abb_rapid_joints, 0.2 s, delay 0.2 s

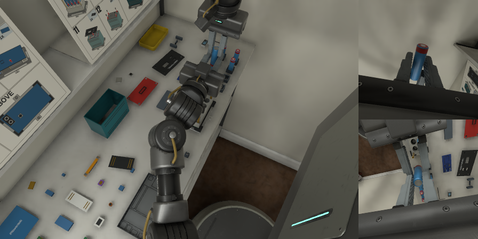R joints 120 42 -119 127 -70 13 -105, 433 -282 1099, 0 0 -100, 99 13 0, 17. L joints 28 -10 -49 87 -34 -10 25, 433 -288 1070, 13 -99 0, 99 13 0, 22. Torso joints 828. Base. Camera 239 205 1585, 27 -43 -86, -83 -56 2
T_ROB_R: MoveAbsJ [120.3,41.5,-118.8,127.0,-70.3,13.4,-105.1], vmax, fine, tool0;
T_ROB_R: g_MoveTo 17.0;
T_ROB_L: MoveAbsJ [28.2,-9.8,-48.8,86.9,-34.1,-10.5,25.0], vmax, fine, tool0;
T_ROB_L: g_MoveTo 22.4;
Set_torso [827.5];
Set_base [0.0,0.0,0.0];

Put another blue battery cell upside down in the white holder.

T_ROB_R: g_MoveTo 9.1;
T_ROB_L: MoveAbsJ [28.1,-9.4,-48.6,87.3,-34.3,-10.3,25.2], vmax, fine, tool0;
T_ROB_L: g_MoveTo 34.0;
Set_base [-0.1,0.0,0.0];
